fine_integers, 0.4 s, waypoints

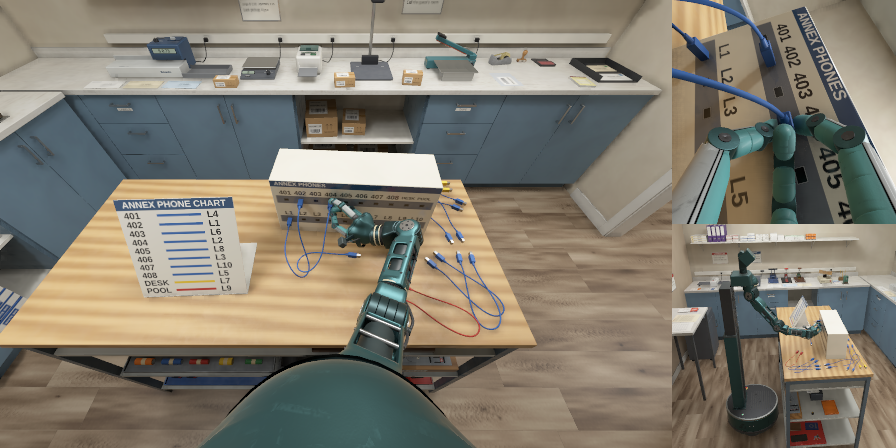R 664 5 149, 72 69 8, 45 -55 70, 10, tips 0 -10 153, 15 9 154, 11 -6 132. Base. Head 0 50. Camera 106 0 728, 64 0 -77, 0 -100 0
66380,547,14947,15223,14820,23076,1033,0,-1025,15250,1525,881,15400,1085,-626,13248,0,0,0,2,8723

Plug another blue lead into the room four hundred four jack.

65849,631,14896,15299,14763,23003,0,0,-228,15156,292,177,14798,617,-387,13623,1,0,4,81,8717
